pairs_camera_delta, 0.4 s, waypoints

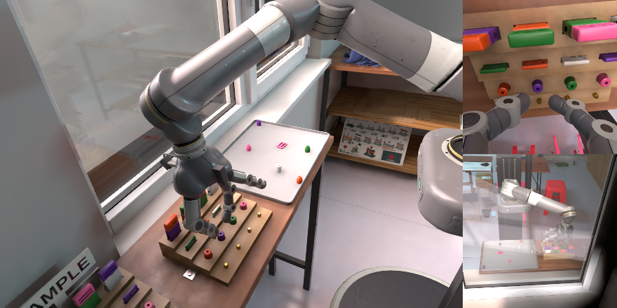R -26 141 644, 26 83 49, 60 -54 59, 22, tips 0 -24 176, 30 125 157, 0 21 179, -30 125 157. Camera 552, -8 -82 -56

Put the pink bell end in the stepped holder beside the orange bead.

position x=+1 y=-13 z=-3 rotation rx=+0.1 ry=-0.3 rz=-0.1 grip=+1 thumb thumb_x=+0 thumb_y=+0 thumb_z=+0 index index_x=+0 index_y=+0 index_z=+0 middle middle_x=+0 middle_y=+0 middle_z=+0 ring ring_x=+0 ring_y=+1 ring_z=+0
